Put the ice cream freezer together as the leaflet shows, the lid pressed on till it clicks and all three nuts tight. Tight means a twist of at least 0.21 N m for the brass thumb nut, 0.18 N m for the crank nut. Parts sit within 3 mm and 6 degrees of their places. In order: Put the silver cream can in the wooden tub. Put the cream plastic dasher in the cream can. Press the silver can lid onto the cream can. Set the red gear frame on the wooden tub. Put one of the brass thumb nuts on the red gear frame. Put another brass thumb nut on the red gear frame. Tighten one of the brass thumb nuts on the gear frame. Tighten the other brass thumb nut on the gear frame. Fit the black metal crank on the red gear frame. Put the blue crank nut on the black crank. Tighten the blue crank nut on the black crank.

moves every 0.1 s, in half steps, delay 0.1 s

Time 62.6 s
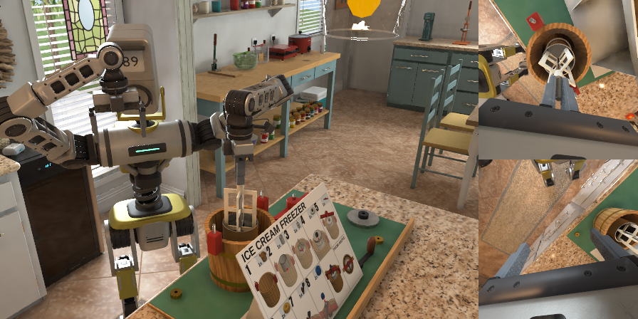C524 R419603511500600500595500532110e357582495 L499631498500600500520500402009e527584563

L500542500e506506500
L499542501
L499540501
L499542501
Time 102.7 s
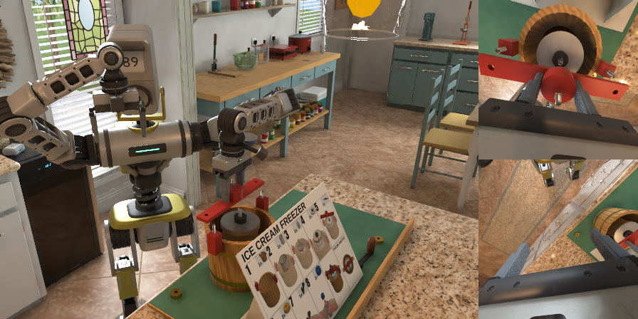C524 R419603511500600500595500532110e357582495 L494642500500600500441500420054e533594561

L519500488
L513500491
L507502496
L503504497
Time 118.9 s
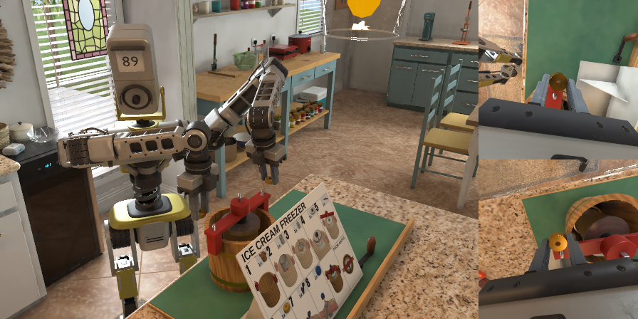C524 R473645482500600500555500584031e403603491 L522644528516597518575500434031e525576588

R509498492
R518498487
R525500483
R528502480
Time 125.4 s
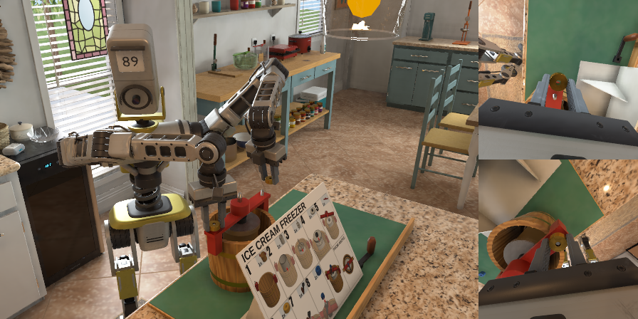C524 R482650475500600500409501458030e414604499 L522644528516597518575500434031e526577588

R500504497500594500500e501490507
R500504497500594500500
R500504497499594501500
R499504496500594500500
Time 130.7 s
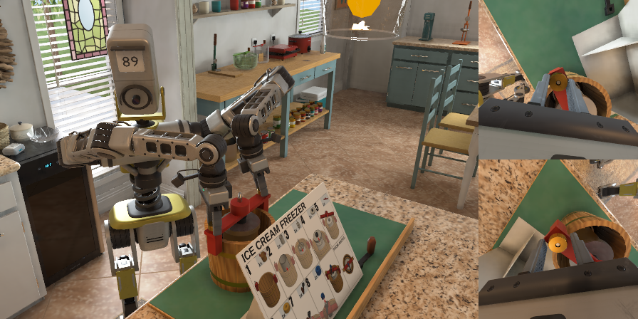C524 R482651475500600500468500595044e415600501 L515649520524597507528500404031e530582582

R500500500499400501500 L500502500500540500500
R500500500499400501500 L500502500501540501500
R501500501500398500500 L500502500501540501500
R501500499500400500500 L500502500500540500500
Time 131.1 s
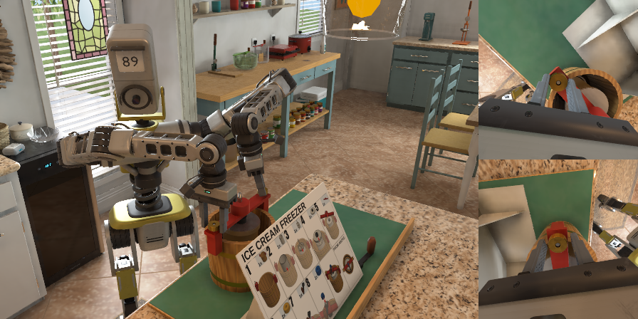C524 R482651475500600500408500539044e415602500 L515649520525597499495500400031e532584585

R500500500500400500500 L500502500500540500500
R500500500500400500500 L500502500500536500514e516524515
R500500500500400500500 L500500500500522500513
R500500500500400500500 L500498500
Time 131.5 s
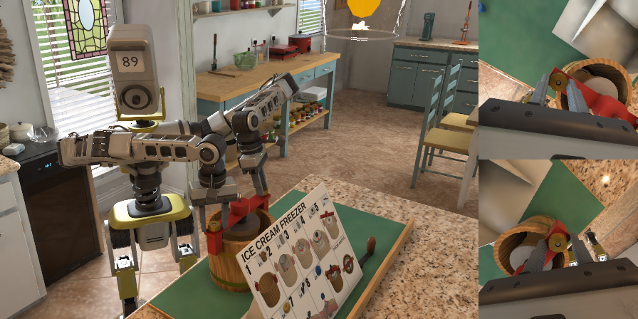C524 R482651475500600500406500465044e414603499 L515649520524597492468500405044e535588588

R500500500500398500500 L499496499
R500500500500398500500 L499498499500498503500
R501502501500400500500 L500500500498486504500
R501502501500400500500e500500500 L501502501498472507500
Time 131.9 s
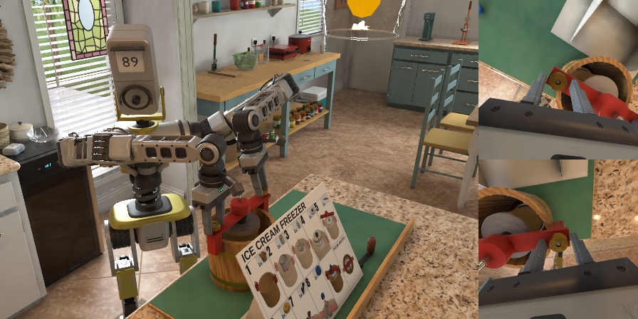C524 R482651475500600500457500410044e414605498 L515649520523597492469500405044e536589588

R500500500500400500500 L501502501498466507500
R500498500500400500500 L500502500498464507500
R500500500500400500500 L500502500498464507500
R500500500500398500500 L500502500498464507500
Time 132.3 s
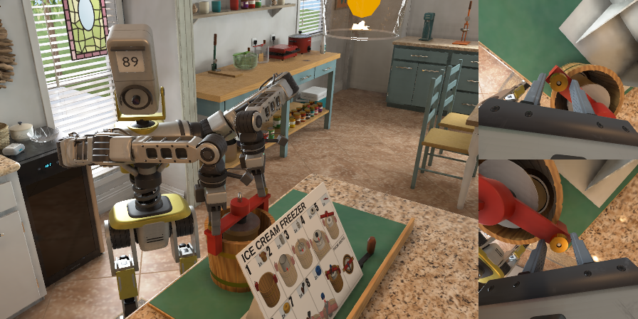C524 R482651475500600500530500405044e415605498 L515649520519598496494497400044e535588588

R499500499500398500500 L500502500498466507500
R499500499500400500500 L500500500498466507500
R499502499500400500500 L500500500498466507500
R500502500500400500500 L500502500498464507500e503504500
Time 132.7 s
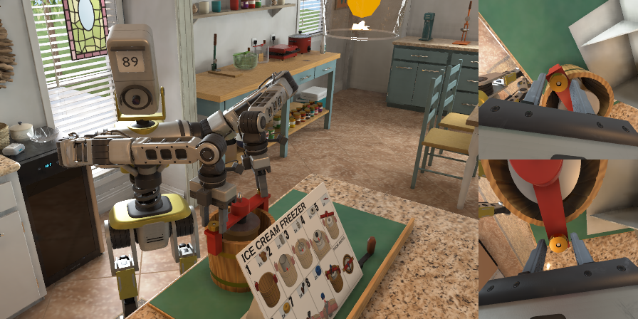C524 R482651475500600500588500452044e414607498 L516649520514599499521496402044e534587587

R500500500500400500500 L500502500498464507500
R501500501500398500500 L500502500498466507500
R500500500500398500500 L500502500498466507500
R500500500500400500500 L500502500498466507500
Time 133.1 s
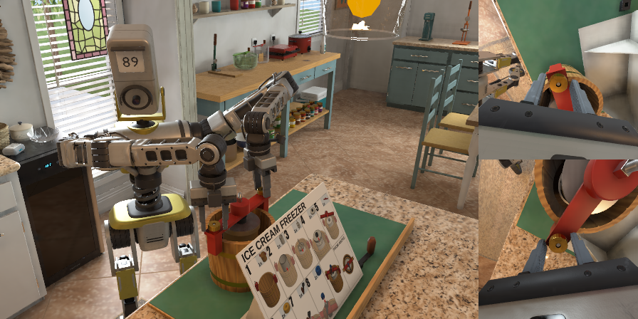C524 R482651475500600500597500526044e414608497 L515650520509600501546497411044e534587588

R500500500500400500500 L500500500497466508500
R500500500499406501500 L500500500497466508500
R500500500499442501500 L500502500498464507500
R500500500500480500500 L500502500498468507500
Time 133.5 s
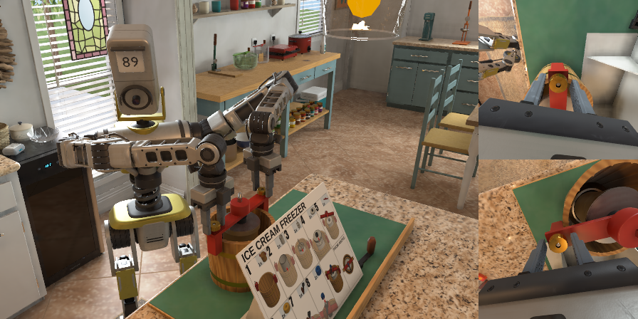C524 R482651475500600500558500582044e414609497 L516650520503600500568498426044e534587589

L499500499500480506500
hold
hold
hold
R501500499 L500502500e506506498
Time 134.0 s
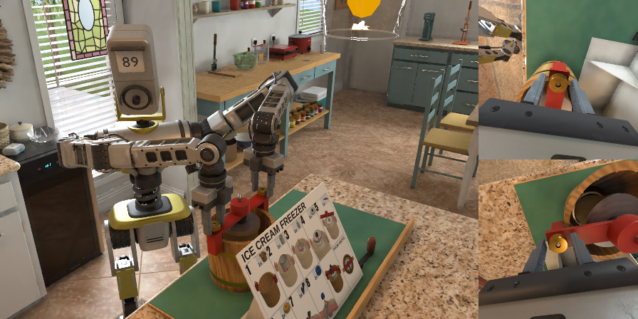C524 R482651475500600500555500584044e414609497 L515650520500600500577500436044e534587589

R503500497500500500495 L499504499500500500495
L499504499
R500500500500500500495 L499502499499502499495
R499500501500500500495 L500500500499502499495
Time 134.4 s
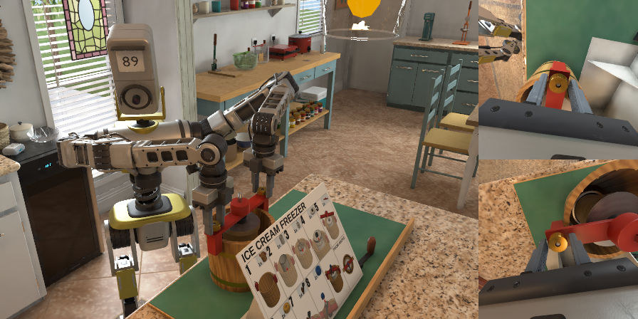C524 R482651474500600500555500584039e415609497 L515651520500600500577501436039e535588589

L500498500500500500500
L500500500500500500495
R501500499500500500495 L500500500500500500500
L500500500500500500495
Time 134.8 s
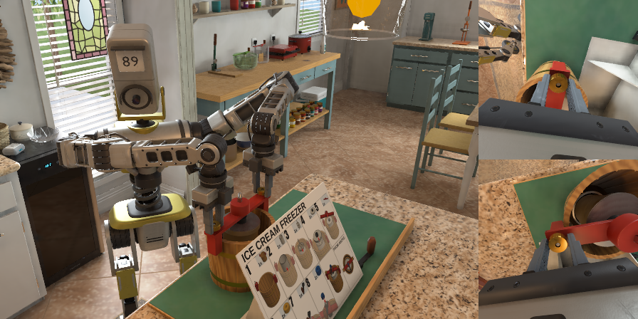C524 R482651475500600500555500584031e415609497 L515651520500600500576500435031e535588589

R500500500500500500495
L500500500500500500495
R500500500500500500495
L500500500500500500504
R500500500500506500500 L500500500500506500500
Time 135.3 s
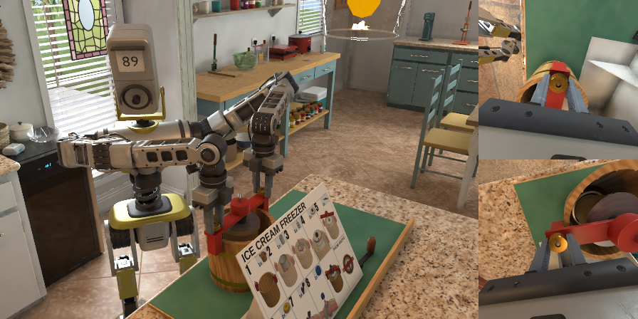C524 R482651475500600500555500584030e415609497 L515651520500600500576500435031e535588589

R500500500500536500500 L500500500500536500500
R500500500500570500500 L500500500500568500500
R500500500500584500500 L500500500500584500500
R500500500500586500500 L500500500500588500500e513522497
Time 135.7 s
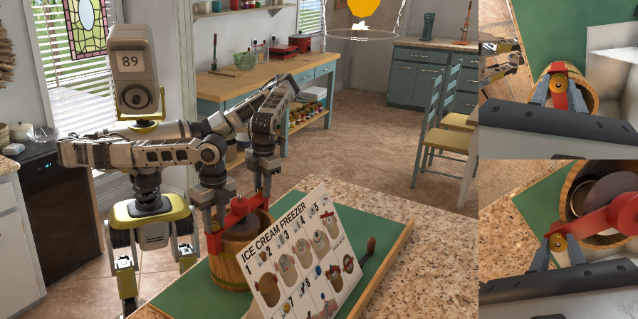C524 R482651475500600500580500560030e415609497 L515651520500600500550500413031e536589589

R500500500500588500500 L500500500500588500500
R500500500500588500504 L501500499500588500500
R500500500500588500500 L501500499500588500500
R501500501500588500500 L500500497500588500500e509518495
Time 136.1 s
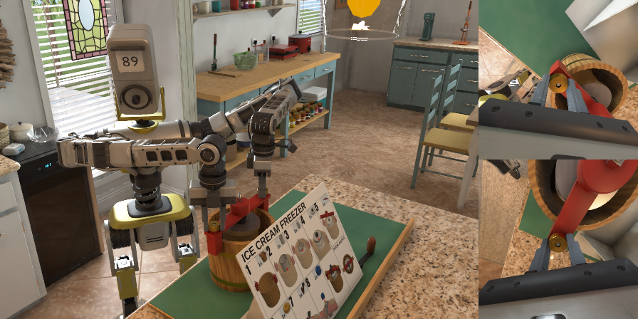C524 R482651474500600500600500498030e415608497 L515651520500600500485500401031e538593589

R503500500500588500500e502490506 L500500497500588500500
R503500500500588500500 L502500496500586500500
R503500500500588500500 L502498496499588501500
R503500500500586500500 L499498496499588501500
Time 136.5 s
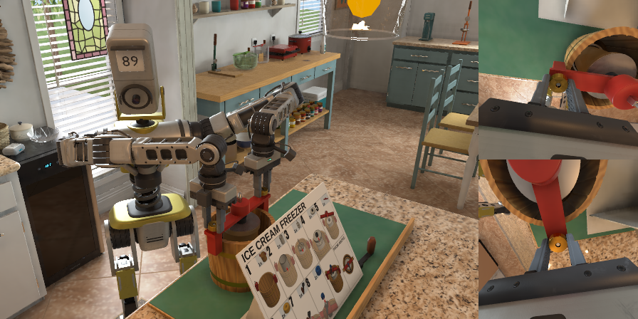C524 R482651475500600500577500437030e415607498 L515651520500600501428501431030e540596588

R503500500500586500500 L499500496499588501500e506514498
R503500500500588500500 L499500496500588500500
R503498500499588499500 L497500497500588500500
R504498499499588499500 L497500497499588501500
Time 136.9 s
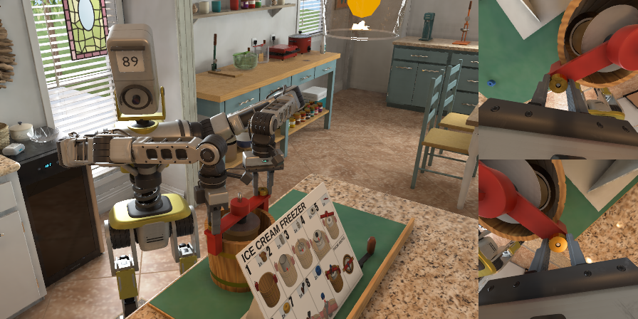C524 R482651475499600500523500403030e415606498 L515651520500600501401500490030e541599587

R504498499500588497500 L497500497499588501500e506514498
R504498499499588499500 L497500497499588501500
R503498497499588499500 L497500497499588501500
R503498497499588499500 L497500497499588501500
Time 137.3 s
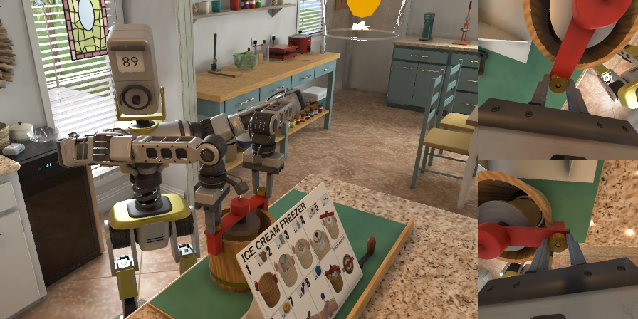C524 R482651475499600500458500409030e415605499 L515651520501600500415500553030e542601587

R503498497499588499500 L496500498500588503500
R503498497499588499500 L496500498501588501500e504512496
R502498496499588499500 L496500498500588500500
R502498496499588499500 L496500498500588503500
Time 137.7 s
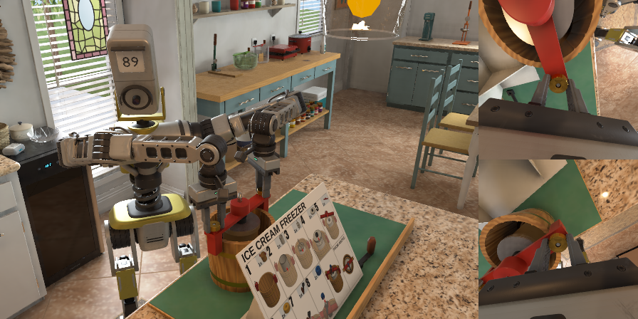C524 R482651475500600501411500454030e415605499 L515651520501600500465500594030e543603587

R502498496499588499500e502488506 L496500498501588501500
R502498496499588499500 L496500498500588500500
R502498496497588500500 L496500498500588500500
R502498496499588501500 L496500498501588501500e504510496
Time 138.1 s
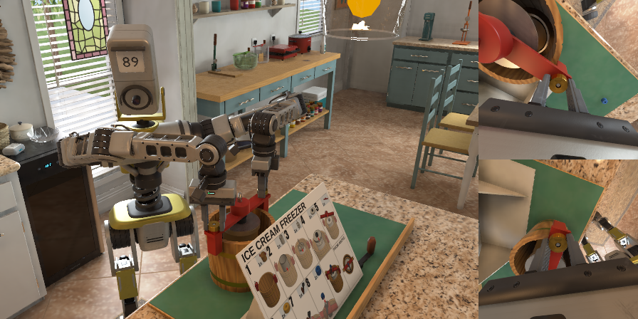C524 R482651475500600501402500518030e415603500 L516651520500600500530500595030e543604586

R502498496500588500500 L496500498501588501500
R502498496499588499500 L496500498501588501500
R500498497499588499500 L497500500501588501500
R500498497500588500500 L497500500500588500500
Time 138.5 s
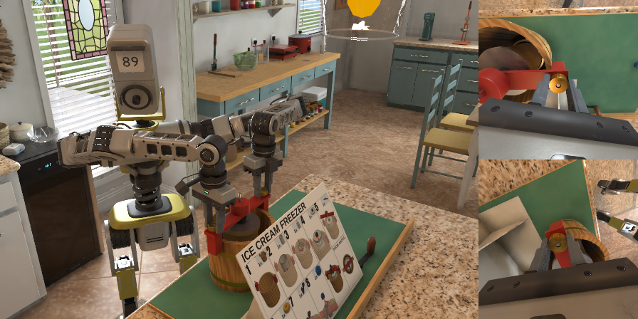C524 R482651475500600500434500575030e415602501 L516651520500600500582500557030e544606586

R500498497500588500500 L497500500500588500500
R500498497499582501500 L499498499500582500500e503510495
R500498497499552501500 L499498499500552500500
hold
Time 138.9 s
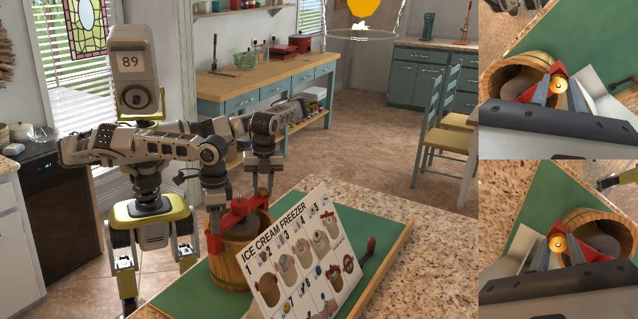C524 R482651475499600500488500599030e416601501 L516651520500600500600500499030e544607585

R500498497499502499500
hold
hold
R500498497500500500514 L499498499500500500515
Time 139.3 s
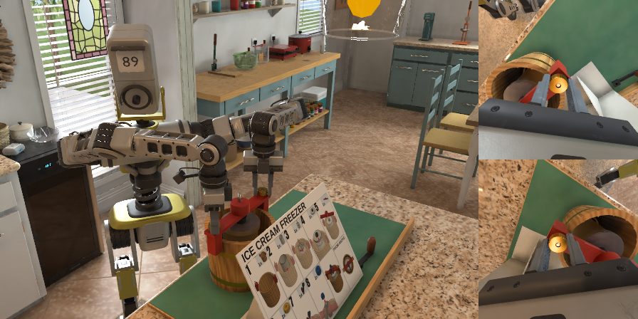C524 R482651475500600500492500600030e416601502 L516651520500600500600500496030e544607585

L499498499500500500514
L500500500
hold
R500500503
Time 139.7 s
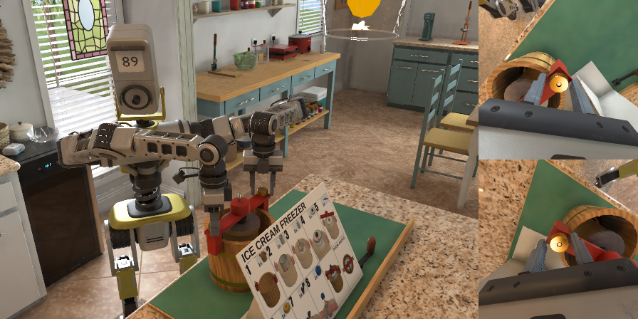C524 R482651474500600500492500600044e416601502 L515651520500600500600500496044e544607585

hold
R500500500499492499500 L500500500501492501500
R500500500500456500500 L500500500500456500500
R500500500500416500500 L500500500500416500500
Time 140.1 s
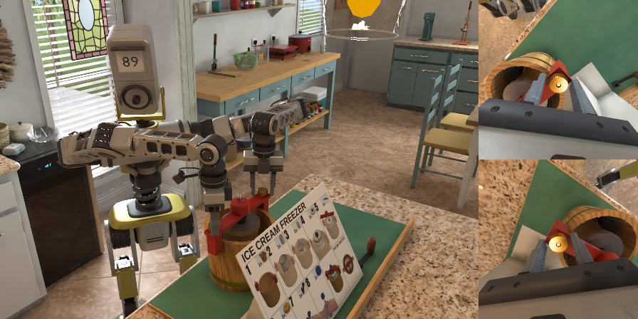C524 R482651474500600500485500599044e415601501 L515651520500600500600500503044e544607585

R500502500500396500500 L500500500500398500500
R500500500500394500500 L500500500500394500500e499496501
R500500500500394500500 L499500499500394500500
R500500500500394500500 L500500500500394500500
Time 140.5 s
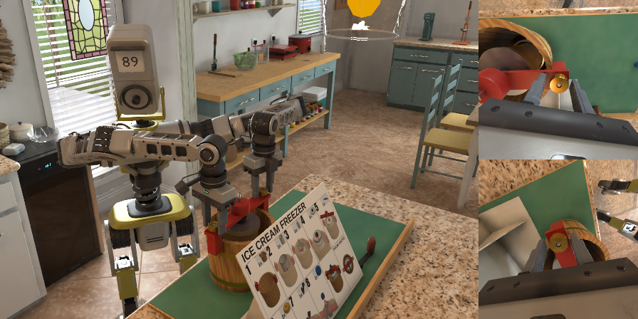C524 R482651474500600500421500562044e415602500 L515651520500600500571500571044e544606585

R500500500500392500500 L499500501500392500500
R500500500500392500500 L499500501500392500500e499496501
R500500500500394500500 L500500500500394500500
R501500499500394500500 L501500499500394500500
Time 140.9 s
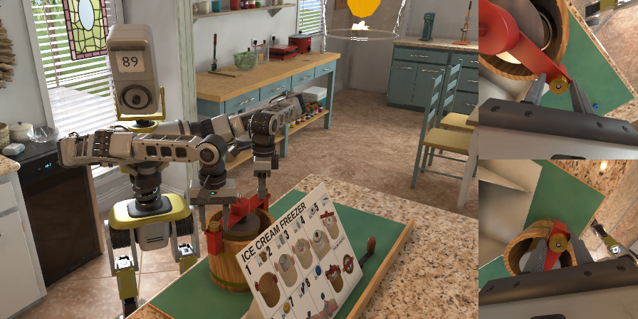C524 R482651474500600500401500486044e415604499 L515651520500600500498500600044e543604586

R501500499500394500500 L500498500500394500500
R501500501500394500500 L500500500500394500500e497494503
R499502501500394500500 L500500500500394500500
R500502500500392500500 L500500500500392500500
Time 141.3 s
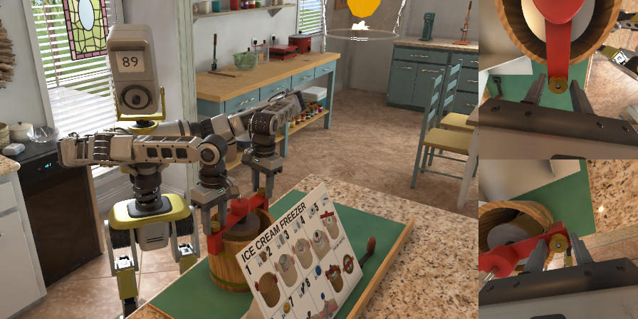C524 R482651474500600500441500419044e415605499 L515651520500600500427500568044e542602587

R499500499500392500500 L500500500499392499500e497492503
R500498500500394500500 L500500500500394500500
R500500500500394500500 L500500500500394500500
R500500500500394500500 L500500500500394500500
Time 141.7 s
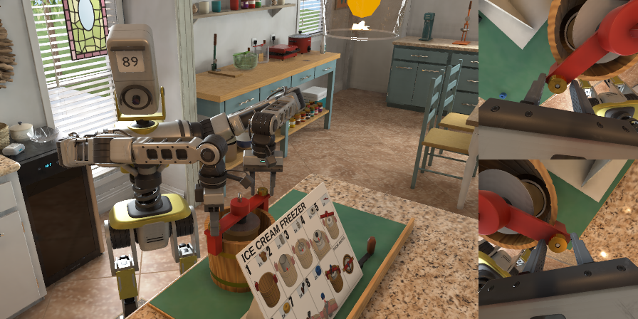C524 R482651474500600500508500400044e415606498 L515651520500600500400500505044e541600587

R499500499500394500500 L500500500500394500500e496490501
R500500500500394500500 L500500500500394500500
R500500500500394500500 L500500500500394500500
R500500500500394500500 L500500500500394500500e493484501
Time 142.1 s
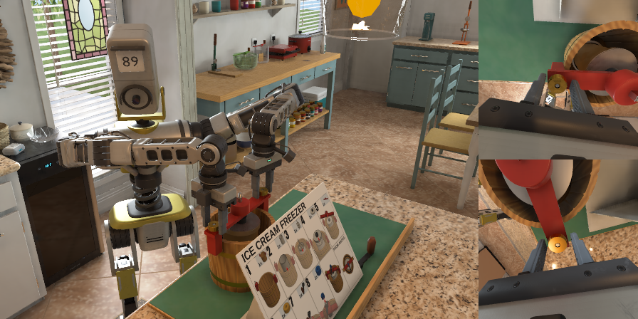C524 R482651474500600500583500444044e415607498 L515651520500600500434500425044e540597588

R500498500500392500500 L500500500500392500500
R500500500500392500500 L500500500500392500500
R500502500501394501500 L500500500500394500500e489484502
R499500501500394500500 L499498499500394500500
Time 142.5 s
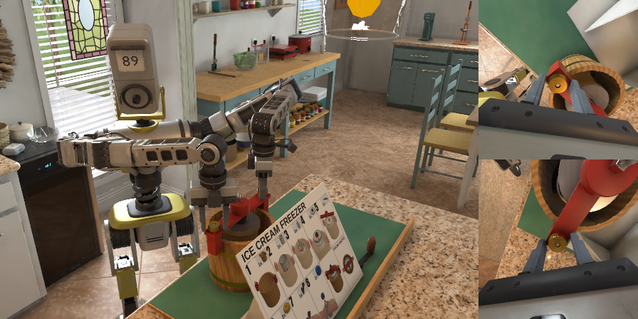C524 R482651475500600500598500521044e415608497 L515651520500600500509500400044e538593588

R500500503500394500500 L500498500500394500500
R500498500500400500500 L499498501500400500500e487480501
R500500500500438500500 L499500501500438500500
R500500500500478500500 L500502500501478501500
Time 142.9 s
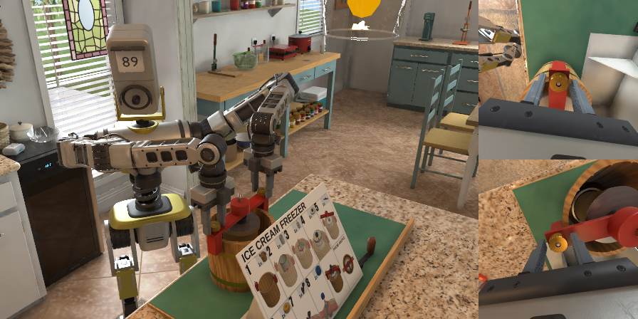C524 R482651475500600500558500582044e415609497 L515651520500600500574500433044e535588589

hold
R500500500500500500495 L500500500500500500495
hold
R501500501500502500495
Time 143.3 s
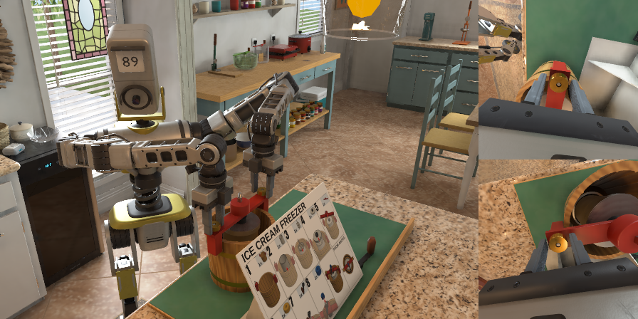C524 R482651475500600500554500584039e415609497 L515651520500600500577500436039e535588589

L500500500500502500495
R500500500500500500495
L500500500500500500495
R500500500500500500495
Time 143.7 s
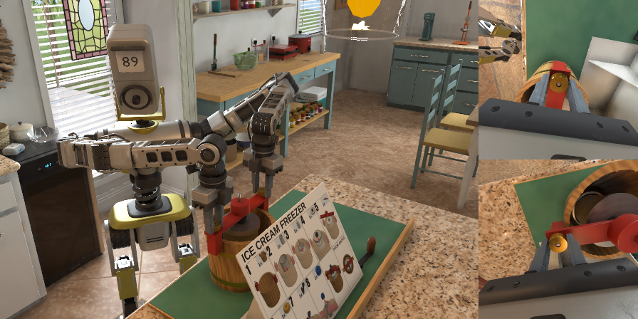C524 R482651475500600500555500584031e415609497 L515651520500600500576500435030e535588589

L500500500500500500495
R500500500500500500495
L500500500500500500495
R500500500500506500504 L500500500500506500500
R500500500500538500500 L500500500500540500504
R500500500500574500500 L501500501500574500500
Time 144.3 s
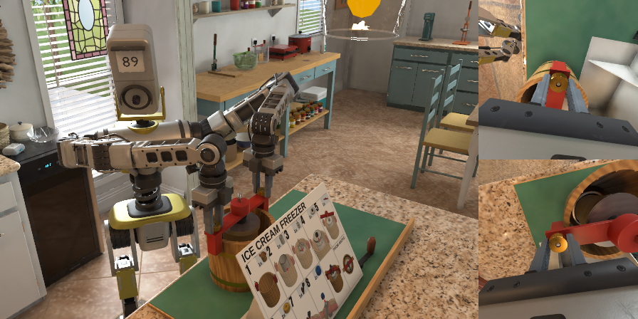C524 R482651475500600500555500583031e415609497 L515651520500600500576500435030e535588589

R500500500500590500500e501490504 L501500501500590500500
R500500500500594500500 L501500501500592500500
R500500500500594500500 L503500500500592500500
R500500500500592500500 L501500499500594500500e513520497
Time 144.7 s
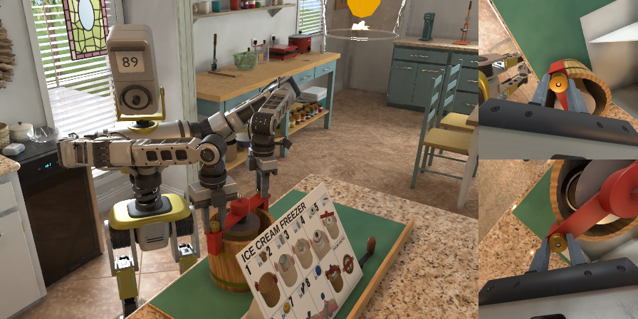C524 R482651475500600500594500535030e415608498 L515651520500600500523500403030e537592589

R500500500500592500500 L501500499500594500500
R500498500500594500500 L503500497499594499500
R500498500500594500500 L502500496499592499500
R500498500500594500500 L502500496500592500500e509516498
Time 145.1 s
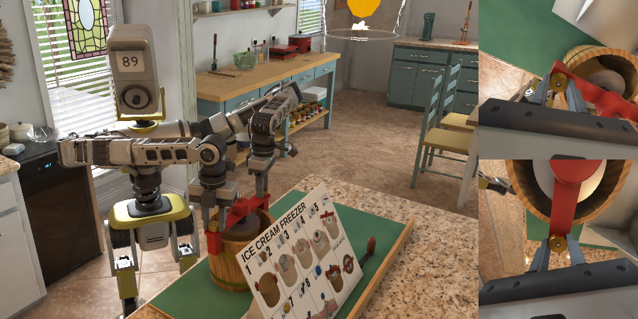C524 R482651475500600500594500466030e415607498 L515651520500600501454501411030e539595588

R500498500500594500500 L502500496499594501500
R500498500500592500500 L500500494499594501500
R500498500500592500500 L500500494497592500500
R501498499500594500500 L500500494497592500500
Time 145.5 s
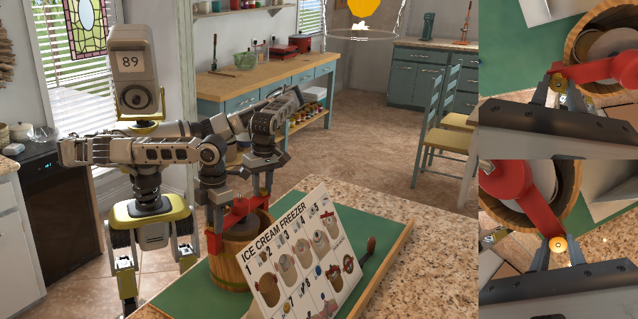C524 R482651475500600500557500418030e415606498 L515651521500600501411500454030e541598587

R501498499500594500500 L498500494499594501500e507514496
R501498499500594500500 L498500494499594501500
R501498499499594499500 L496500493499594501500
R501498499499592499500 L496500493499594501500
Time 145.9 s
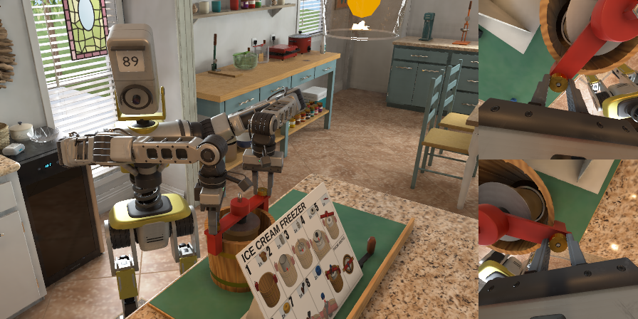C524 R482651475499600500482500402030e415606498 L515651521501600501405500530030e542601587

R501498499499592499500 L496500493499594501500
R501498499500594500500 L495500494497594503500e506514498
R501498499500594500500 L496500496498594504500
R501498499499594499500 L496500496500592503500
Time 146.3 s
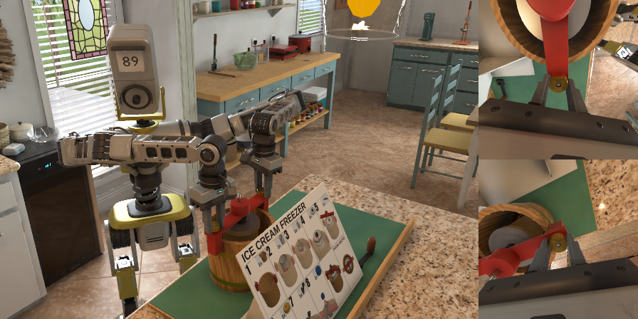C524 R482651474500600500423500437030e415605499 L516651521501600500447500585030e543602587

R500498500499594499500 L496498496499592501500
R500498500499592499500 L495498497499594501500e503510495
R500498500500592500500 L495498497500594500500
R501498499500594500500 L496498498501594501500
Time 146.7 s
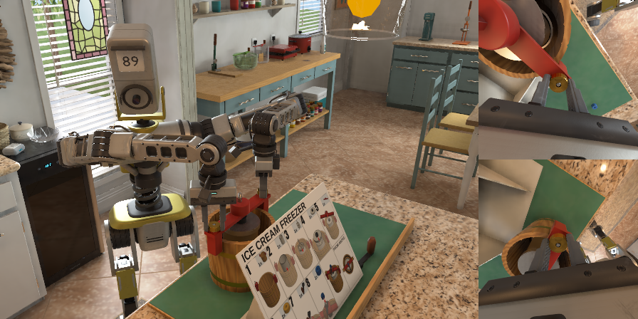C524 R482651474500600500400500493030e414603499 L516651520500600500505500600030e543604586

R501498499500594500500 L496498498501594501500
R501496499499594499500 L494498500501594501500e502508496
R501498499499594499500e502488509 L494498500501594501500
R501498499500594500500 L494498500501594501500
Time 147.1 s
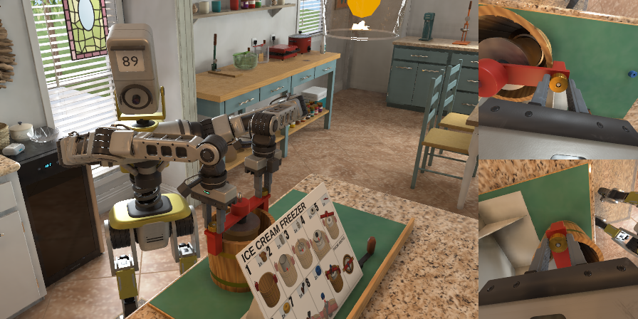C524 R482651474500600500425500566030e415602500 L516651520500600500574500567030e544606585

R501498499500592500500 L496498501500594500500
R500498500499586499500 L496498501500586500500
R500498500499554499500 L497498500501554501500
R500498500500520500500 L497498500501520501500
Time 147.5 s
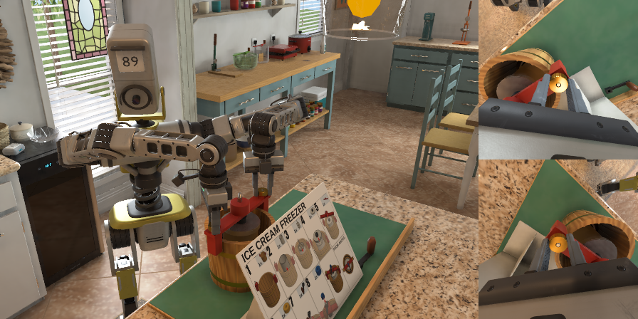C524 R482651475500600500483500599030e415601501 L516651520500600500600500505030e544606585

hold
hold
R500498500499500499514 L497498500500500500514
hold
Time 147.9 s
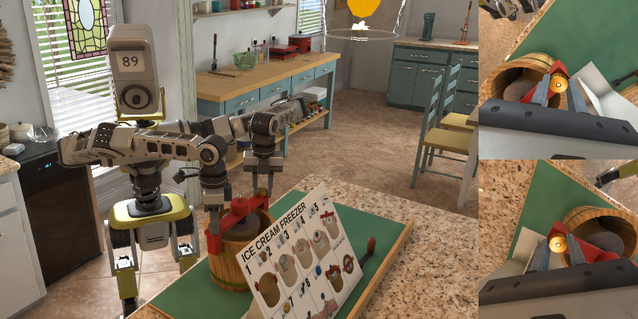C524 R482651475499600500492500600030e415601501 L515651520500600501600500496030e544606585

hold
hold
hold
R500500500
R500500500501492501500 L499500501500492500500
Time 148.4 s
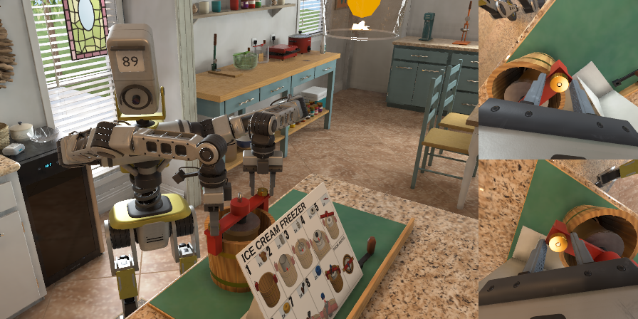C524 R482651475500600499492501600044e415600501 L515651520500600500600500496044e544606585

R500500500501454501500 L501500501500456500500e501506501
R500500500500416500500 L501502501500416500500
R500500500500398500500 L500502500500396500500
R500500500500394500500 L499498499500394500500
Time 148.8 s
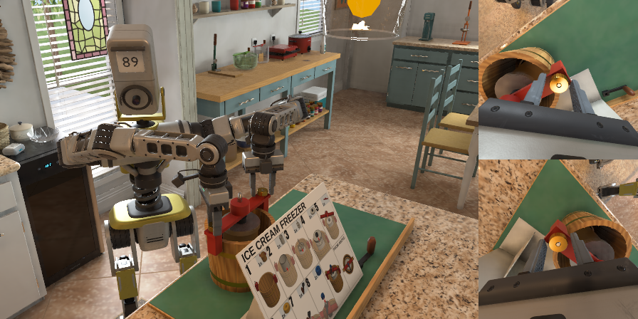C524 R482651474500600500460500592044e415601501 L515651520500600501596500528044e544607585

R501500499500392500500 L500500500500394500500e500496503
R501500499500392500500 L500500500500394500500
R501502501500394500500 L500502500500392500500
R499502501500394500500 L500500500500392500500
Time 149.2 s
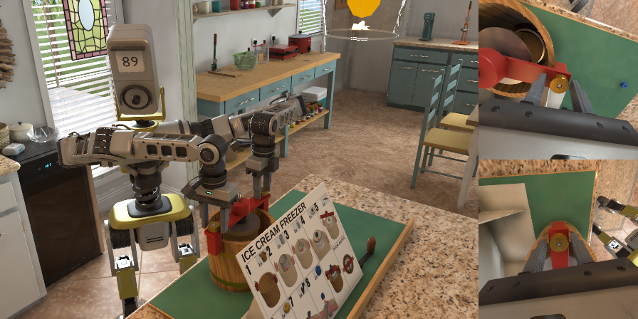C524 R482651474500600500410500544044e415603500 L515651520500600500555500583044e543605585

R500500500500394500500 L500500500500394500500e500496503
R500500500500394500500 L500498500499394499500
R501500501500394500500 L500500500500394500500
R500500500500392500500 L500500500500394500500e497494503
